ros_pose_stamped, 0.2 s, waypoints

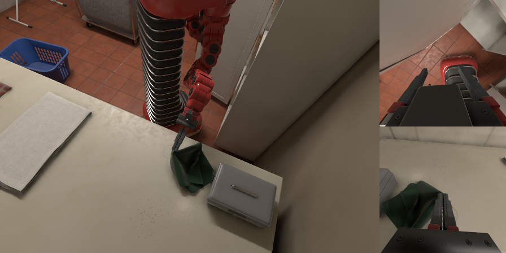R -286 -712 1002, -60 -53 -60, -66 75 0, 2. L 407 169 745, 0 0 -100, 0 -100 0, 80. Camera -451 -1032 1750, 29 45 -84, 92 -38 12
right_pose: {position: {x: -0.2856, y: -0.7117, z: 1.0018}, orientation: {x: 0.316, y: -0.837, z: 0.159, w: 0.418}}
right_gripper: {position: 0.0017}
left_pose: {position: {x: 0.4070, y: 0.1688, z: 0.7448}, orientation: {x: -1.000, y: 0.000, z: 0.001, w: 0.001}}
left_gripper: {position: 0.0800}

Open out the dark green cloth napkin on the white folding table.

right_pose: {position: {x: -0.3239, y: -0.6890, z: 0.9849}, orientation: {x: 0.293, y: -0.849, z: 0.141, w: 0.416}}
right_gripper: {position: 0.0026}
left_pose: {position: {x: 0.4071, y: 0.1682, z: 0.7453}, orientation: {x: -1.000, y: 0.000, z: 0.001, w: 0.001}}
